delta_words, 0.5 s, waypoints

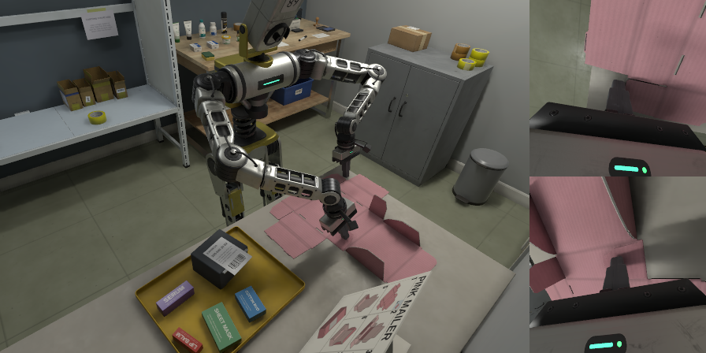R 292 802 719, 40 92 5, -72 35 -60, 0. L 361 811 1051, 16 98 -13, -77 4 -64, 0. Base. Camera 1684, 3 62 78, 100 -4 0

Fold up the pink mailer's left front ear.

R down 4 away 1 tipaway 0 open 1 L left 8 up 5 near 8 tipnear 2 tipleft 2 B500500500
